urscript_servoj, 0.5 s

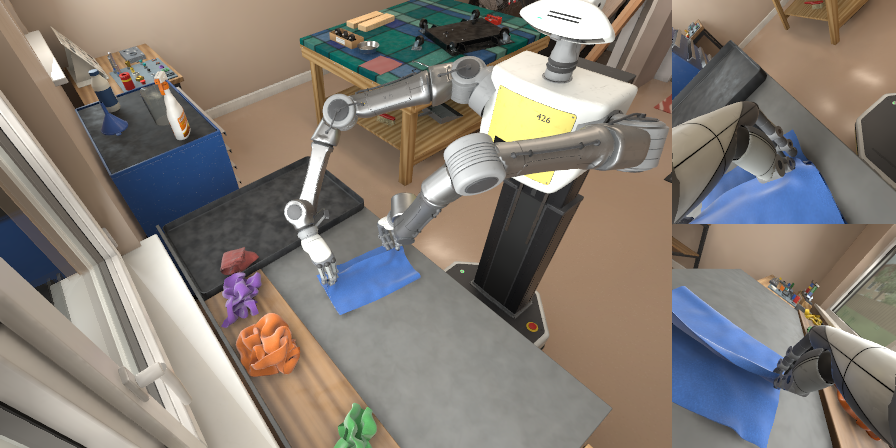R joints 67 51 -111 68 5 40 58, 659 -205 54, 4 25 -97, 14 96 25, 2, tips 18 46 135, 26 61 137, 6 66 135, -11 55 132. L joints 106 0 -135 90 -13 3 119, 411 -175 57, 4 24 -97, 14 96 24, 0, tips 16 -38 134, 27 -52 135, 6 -52 136, -12 -52 131. Torso joints 786. Base. Camera 1027 448 1061, -37 -59 -72, -81 59 -7
servoj([1.1642, 0.8948, -1.9443, 1.1786, 0.0881, 0.7062, 1.0046]) # right
rq_move(251) # right
set_thumb([0.018, 0.046, 0.135]) # right
set_index([0.026, 0.061, 0.137]) # right
set_middle([0.006, 0.066, 0.135]) # right
set_ring([-0.011, 0.055, 0.132]) # right
servoj([1.8527, -0.0055, -2.3627, 1.5687, -0.2356, 0.0598, 2.0776]) # left
rq_move(255) # left
set_thumb([0.016, -0.038, 0.134]) # left
set_index([0.027, -0.052, 0.135]) # left
set_middle([0.006, -0.052, 0.136]) # left
set_ring([-0.012, -0.052, 0.131]) # left
set_torso([0.786])
set_base([0.000, 0.000, 0.0000])

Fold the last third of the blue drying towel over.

servoj([1.0862, 0.8797, -1.9102, 1.0817, 0.1275, 0.8006, 0.9284]) # right
rq_move(255) # right
set_thumb([0.021, 0.070, 0.124]) # right
set_index([0.022, 0.045, 0.131]) # right
set_middle([0.006, 0.059, 0.132]) # right
servoj([1.8255, -0.1048, -2.3684, 1.4099, -0.4037, 0.1611, 2.2964]) # left
set_thumb([0.018, -0.059, 0.126]) # left
set_index([0.021, -0.040, 0.130]) # left
set_middle([0.006, -0.045, 0.132]) # left
set_torso([0.790])
set_base([0.000, 0.000, 0.0003])
